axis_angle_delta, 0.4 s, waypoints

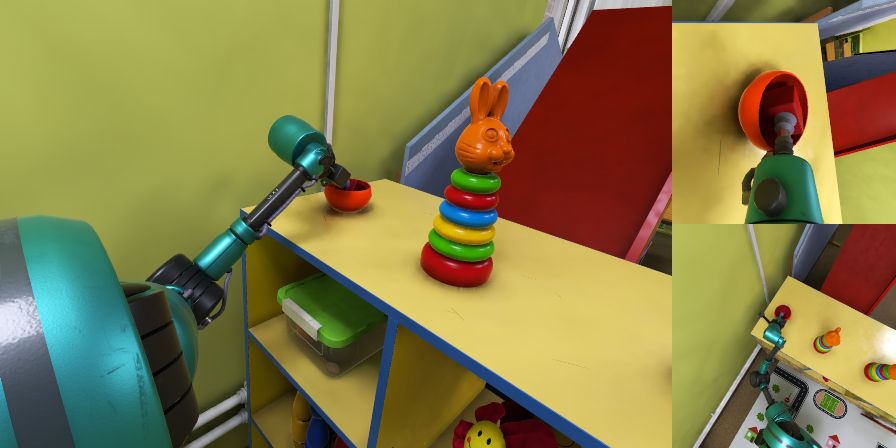R 388 -678 954, 15 -81 -57, -5 -58 82, 0. Camera -106 -190 1166, 66 -63 -40, -67 -74 7

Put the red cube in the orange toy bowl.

position: 0.0 0.0 -0.1; rotation: 0.94 -0.03 -0.34 0.2; gripper: 4.0
